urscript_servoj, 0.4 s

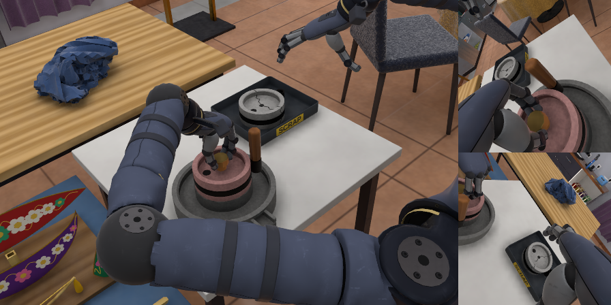R joints 104 44 -77 109 -96 79 -141, 521 -111 242, 0 0 -100, 88 48 0, 96, tips 15 -36 107, 21 129 107, 4 130 108, -13 131 104, -31 125 84. L joints 109 50 -106 96 124 -57 -38, 537 160 136, 0 0 -100, -26 97 0, 26, tips 15 -25 124, 24 -66 126, 6 -66 125, -10 -42 56, -22 -41 51. Torso joints 553. Camera -87 582 785, 62 -44 -65, -63 -77 -8
servoj([1.8091, 0.7712, -1.3430, 1.9045, -1.6777, 1.3713, -2.4635]) # right
rq_move(0) # right
set_thumb([0.015, -0.036, 0.107]) # right
set_index([0.021, 0.129, 0.107]) # right
set_middle([0.004, 0.130, 0.108]) # right
set_ring([-0.013, 0.131, 0.104]) # right
set_little([-0.031, 0.125, 0.084]) # right
servoj([1.8963, 0.8699, -1.8484, 1.6677, 2.1580, -0.9904, -0.6713]) # left
rq_move(186) # left
set_thumb([0.015, -0.025, 0.124]) # left
set_index([0.024, -0.066, 0.126]) # left
set_middle([0.006, -0.066, 0.125]) # left
set_ring([-0.010, -0.042, 0.056]) # left
set_little([-0.022, -0.041, 0.051]) # left
set_torso([0.553])

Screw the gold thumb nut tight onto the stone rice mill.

servoj([1.8081, 0.7705, -1.3438, 1.9047, -1.6790, 1.3706, -2.4629]) # right
set_thumb([0.015, -0.036, 0.106]) # right
set_index([0.020, 0.129, 0.107]) # right
set_ring([-0.013, 0.130, 0.105]) # right
set_little([-0.030, 0.125, 0.084]) # right
servoj([1.8037, 0.7818, -1.7535, 1.4821, 2.3068, -1.2392, -1.1042]) # left
rq_move(226) # left
set_thumb([0.016, -0.043, 0.119]) # left
set_index([0.022, -0.055, 0.122]) # left
set_middle([0.006, -0.058, 0.122]) # left
set_little([-0.021, -0.041, 0.052]) # left
set_torso([0.554])
